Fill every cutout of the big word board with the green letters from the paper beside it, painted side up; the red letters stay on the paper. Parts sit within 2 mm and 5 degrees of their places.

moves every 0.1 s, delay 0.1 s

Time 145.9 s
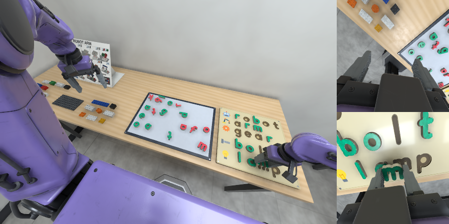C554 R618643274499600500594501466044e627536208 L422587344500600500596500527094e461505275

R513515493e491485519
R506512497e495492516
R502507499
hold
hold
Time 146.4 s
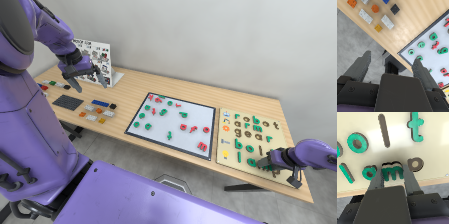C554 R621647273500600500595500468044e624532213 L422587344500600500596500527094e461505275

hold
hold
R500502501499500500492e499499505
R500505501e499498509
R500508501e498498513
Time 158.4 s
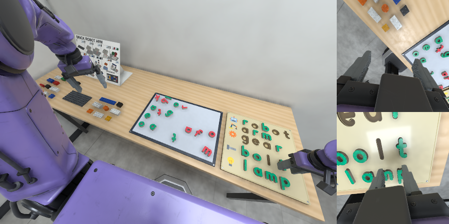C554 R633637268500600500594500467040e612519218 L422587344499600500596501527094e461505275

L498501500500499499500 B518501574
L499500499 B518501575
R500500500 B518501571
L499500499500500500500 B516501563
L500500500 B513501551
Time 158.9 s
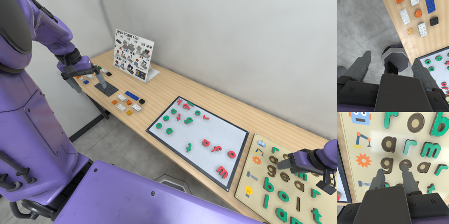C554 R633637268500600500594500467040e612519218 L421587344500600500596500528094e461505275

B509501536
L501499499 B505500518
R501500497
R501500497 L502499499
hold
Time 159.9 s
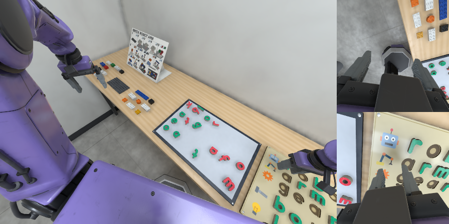C554 R633637268500600500594500467040e612519217 L422587344500600500596500527094e461505275

R486502515500502500500e490495523
R474503529500504500500e486494536
R463504541500506500500
R453505552500508500500
R445506559500509500500
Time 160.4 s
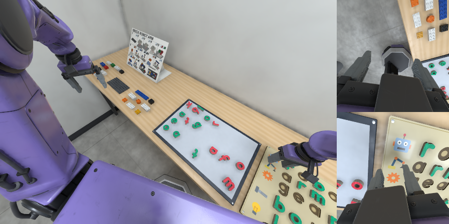C554 R624638279501600500592499461045e607517230 L422587344500600500596500527094e461505275

R440506564500509501500
R438505566500510501500
R437504567501510501500
R436502567501510501500
R436501568501510501500e464516546
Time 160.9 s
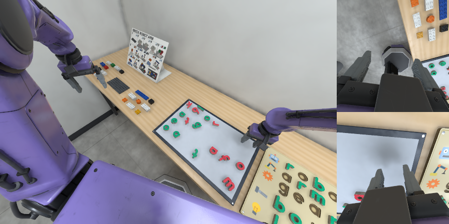C554 R602640304501600499586499450045e594519252 L422587344500600500596500527094e461505275

R436500568501510501500e463519543
R437501568501510501500e463523542
R437502567501510501500e461526540
R441505563501509500500e464530537
R446508557501508500500e470533533
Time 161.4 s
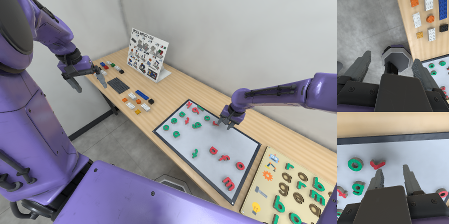C554 R579641329500600499579499439045e580528269 L422587344500600500596500527094e461505275

R458512545501507500500
R469513533501505501500
R482510520
hold
R497502505501501500500
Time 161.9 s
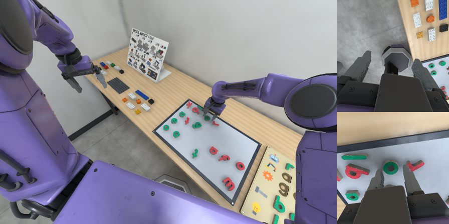C554 R567645342500600499575500434045e574537277 L422587344500600500596500527094e461505275

hold
hold
hold
R501507500
R501514500
R501515500
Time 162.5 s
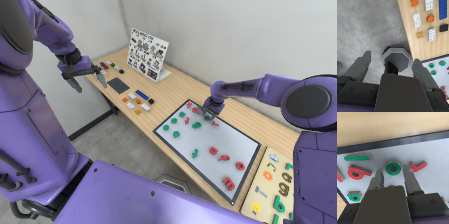C554 R567646343500600500575500434045e573539278 L422587344500600500596500527094e461505275

R501512500
hold
R500503500500500500488
hold
hold
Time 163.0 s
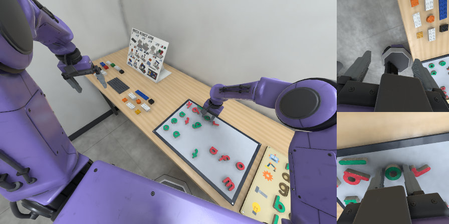C554 R567650343500600500575500434036e573541279 L422587344500600500596500527094e461505275

hold
R500499500
R500493500
R501485499
R506481495
R513480488
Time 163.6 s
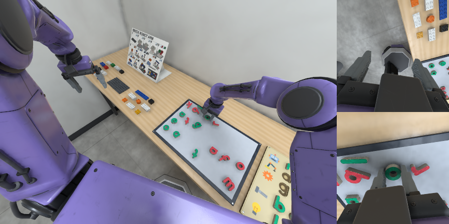C554 R568646343500600500575500434036e574538277 L422587344500600500596500527094e461505275

R526482477
R539483467
R551487457
R559492449
R564496445
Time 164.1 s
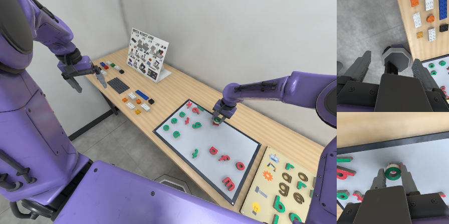C554 R582641330500600501575500434036e582528269 L422587344500600500596500527094e461505275

R567498442e541480463
R567499442e542484461
R567500441
R567501441
R568501441
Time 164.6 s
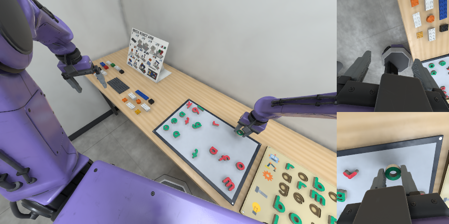C554 R607640308500600501575501434036e597522254 L422587344500600500596500527094e461505275

R568501441
R568500441
R568500441e533501453
R568500441e531504452
R568501441e529508453
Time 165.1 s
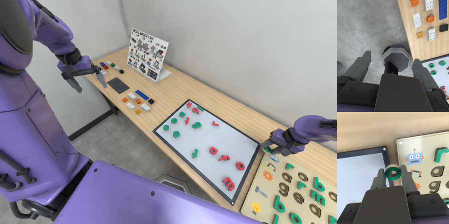C554 R632640286499600501575501434036e610521236 L422587344500600500596500527094e461505275

R568502442e526510455
R564504445e523513460
R559507449e519513470
R548509458e513511483
R536510469
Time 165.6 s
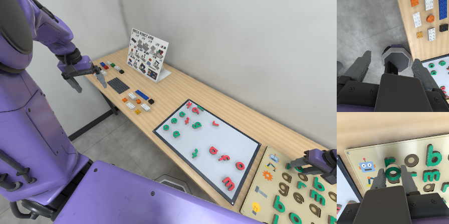C554 R655642266499600501575501434035e619526221 L422587344500600500596500527094e461505275

R523513481
R512515490
R505513496
hold
hold
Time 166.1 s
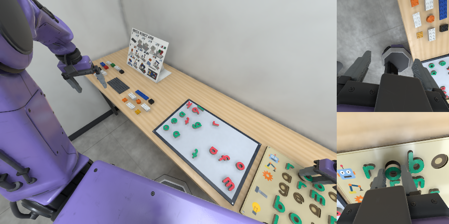C554 R661647261500600500575500434035e621529221 L422587344500600500596500527094e461505275

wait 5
R499500500
hold
hold
hold
R501500501500500500492
R502501502
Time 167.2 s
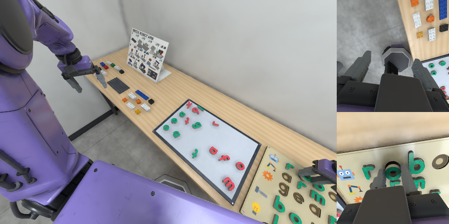C554 R661647261500600500575500434035e621529221 L422587344500600500596500527094e461505275

R502503502
R501505501
R500507500500500500504
R500509500
hold
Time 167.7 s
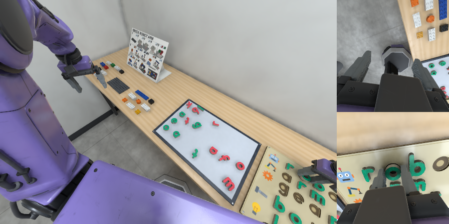C554 R661649261500600500575500434035e622530222 L422587344500600500596500527094e461505275

hold
hold
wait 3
R500501500500500500514
R500501500500500500506
hold
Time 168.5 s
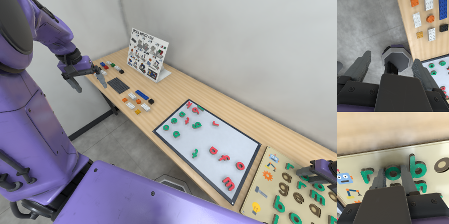C554 R661650261500600500575500434047e623531223 L422587344500600500596500527094e461505275

hold
R499495500
R499487500
R496480501
R489479504
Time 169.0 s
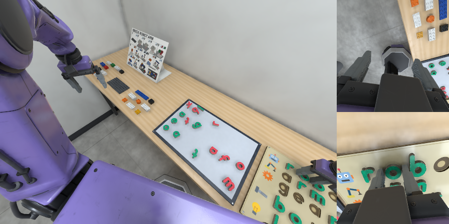C554 R661647261500600500575500434041e622529222 L422587344500600500596500527094e461505275

R475481509500498500500
R459483516500497500500
R442487523500496500500e474476513
R429490529500496500500
R434494526500496500500e475482518
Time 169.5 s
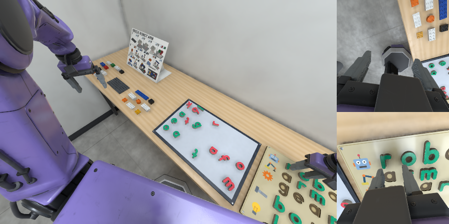C554 R646641268500600500577500436041e613521225 L422587344500600500596500527094e461505275

R454497517e487490508
R476499508500498501504e501499495
R476500509500498501500
R458501517500497501500
R435500526500496500500
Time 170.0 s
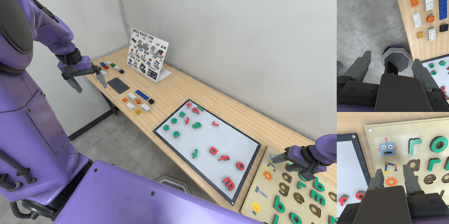C554 R630640274500600500579500439045e609518229 L422587344500600500596500527094e460505275

R420500532500495500500
R414499533500495500500
R413500533500495501500
R413501532500495501500e458495536
R413501533500494501500e461499533
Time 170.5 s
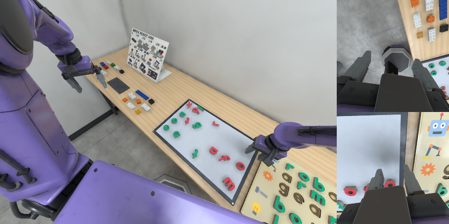C554 R600640287501600500583499444045e594513244 L422587344500600500596500527094e461505275

R413501533500494501500e460502531
R412500534501494501500e458504530
R412500534501495501500
R412500534501495501500
R412500534500495501500
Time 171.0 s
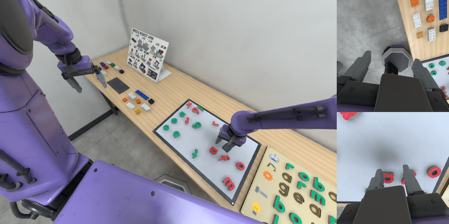C554 R568640300501600500587499450045e577515256 L422587344500600500596500527094e461505275

R412500534500495501500
R412500534500494501500
R412500534500494502500e462522524
R412500534500494502500e474529528
R412501534501494502500e484536532
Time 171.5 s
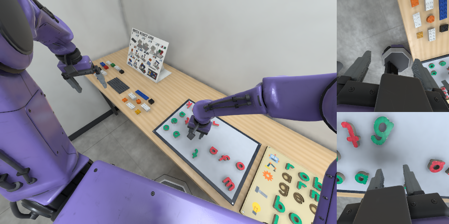C554 R535640313501600499590499457045e560522266 L422587344500600500596500527094e461505275

R416503534501495501500e488543535
R427506530501496501500e489545532
R449505522e492534523
Re496521513
hold
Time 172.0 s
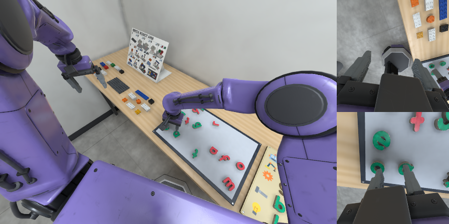C554 R510642323500600499592499461045e556536276 L422587344500600500596500527094e461505275

hold
hold
hold
hold
Re508504503
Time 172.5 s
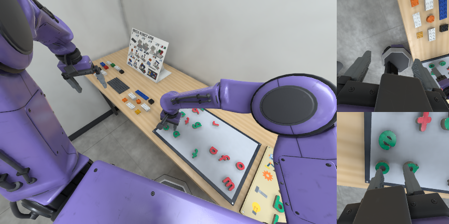C554 R509642324500600500592500461045e556537277 L422587344500600500596500527094e461505275

Re520512509
Re531521514
Re537529516
R500500501e539535516
Re538541515
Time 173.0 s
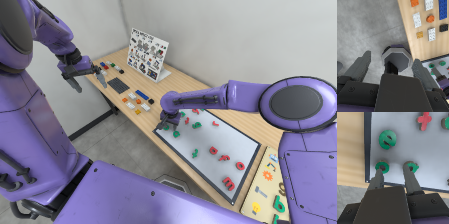C554 R509642324500600499592500462045e566544281 L422587344500600500596500527094e461505275

R496501503501502500500e529542513
R486507508501510500500e505535511
R477511511501516500500e484525508
R478510509501515500500e479514505
R485506505
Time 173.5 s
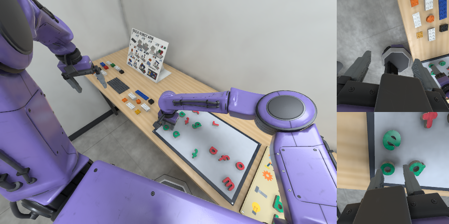C554 R503645327500600500586500450045e569556285 L422587344500600500596500527094e461505275

hold
hold
hold
hold
R501507500499500500500
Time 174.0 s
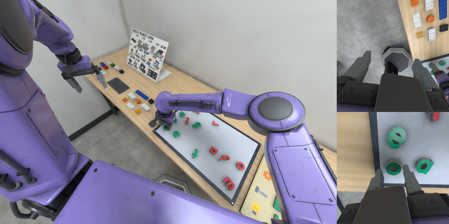C554 R502645327500600501585501448045e567557285 L422587344500600500596500527094e461505275

R501514500
R502516499
R501512499
hold
R500503500500501500487
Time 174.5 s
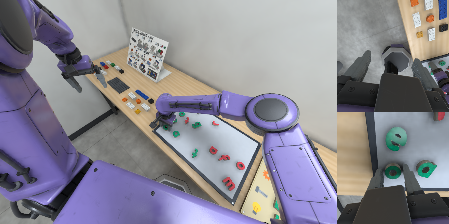C554 R503649327500600500585500448045e567559286 L422587344500600500596500527094e461505275

R500501500
hold
R500500500500500500500
R500499500
R500493500
R502485499
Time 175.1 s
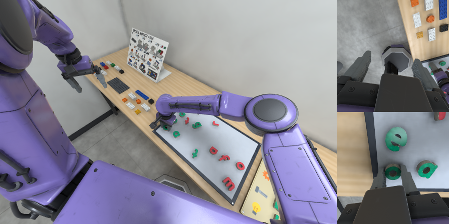C554 R503649327500600500585500448035e567559286 L422587344500600500596500527094e461505275

R508481497e512488497
R517480492e521485495
R531482485e534481492
R547484479e547476486
R562488472e559476480
